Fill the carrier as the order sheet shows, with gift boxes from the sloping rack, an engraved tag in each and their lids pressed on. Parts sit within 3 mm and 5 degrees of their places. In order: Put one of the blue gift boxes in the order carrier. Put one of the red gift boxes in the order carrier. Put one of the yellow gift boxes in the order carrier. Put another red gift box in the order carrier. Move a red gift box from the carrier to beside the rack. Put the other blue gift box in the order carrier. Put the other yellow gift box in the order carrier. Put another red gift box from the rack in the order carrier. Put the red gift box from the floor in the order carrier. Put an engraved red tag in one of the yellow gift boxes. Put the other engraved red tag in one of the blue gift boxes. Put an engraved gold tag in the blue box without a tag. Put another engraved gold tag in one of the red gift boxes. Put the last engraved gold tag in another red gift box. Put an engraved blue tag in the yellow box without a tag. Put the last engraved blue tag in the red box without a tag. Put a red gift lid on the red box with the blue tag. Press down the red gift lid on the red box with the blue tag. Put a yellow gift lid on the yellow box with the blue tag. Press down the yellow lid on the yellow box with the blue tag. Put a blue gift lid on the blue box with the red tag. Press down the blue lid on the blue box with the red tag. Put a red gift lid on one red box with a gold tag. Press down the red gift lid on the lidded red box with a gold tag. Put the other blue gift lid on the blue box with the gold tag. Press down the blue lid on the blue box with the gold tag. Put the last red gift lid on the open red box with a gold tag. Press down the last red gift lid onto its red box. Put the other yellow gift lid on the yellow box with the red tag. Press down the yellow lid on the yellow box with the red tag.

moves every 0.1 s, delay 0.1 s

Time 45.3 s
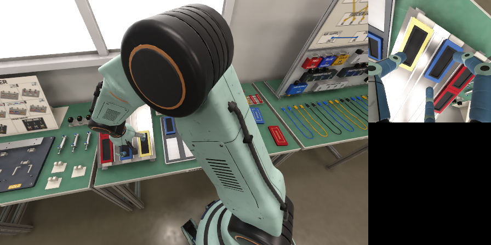C551 R435642338495595530402500482096t500444646i549528647m451528647e497523291 E466551

R455500488505500501500
R455500489505500502500
R457501489504500502500
R462504491504500501500
R471508496503499501500
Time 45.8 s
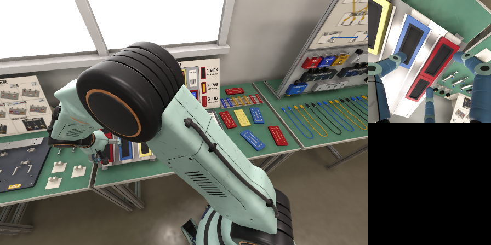C551 R411643332494593537402500482096t500444646i549528647m451528647e483532288 E466551

R481513502502499501500
R488517505
R494516506
R497513506
R499508504
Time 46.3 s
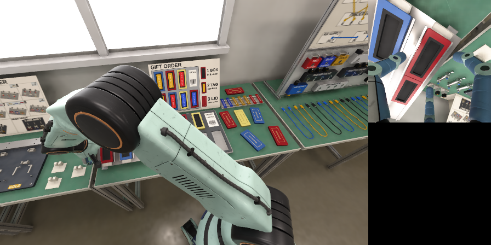C551 R403650333493592540402501482096t500444646i549528647m451528647e475540289 E466551

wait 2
R500500500
hold
R500502501
R500505503
R499509505
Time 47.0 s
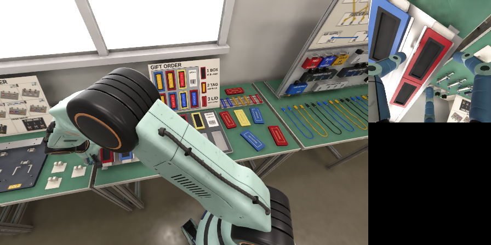C551 R403652334493592540402500481096t500444646i549528647m451528647e474542290 E466551

R499512506
R499511505
R499508503
R500505501
R500503500
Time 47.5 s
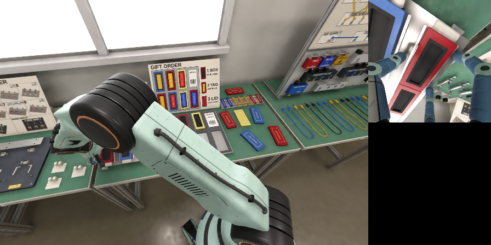C551 R402657337493592539402500482096t500444646i549528647m451528647e472545291 E466551

R500501500
hold
Rt500505500i495497500m505497500
Rt500511500i490494500m511494500
Ri490494500
Rt500501500i490494500m510493500
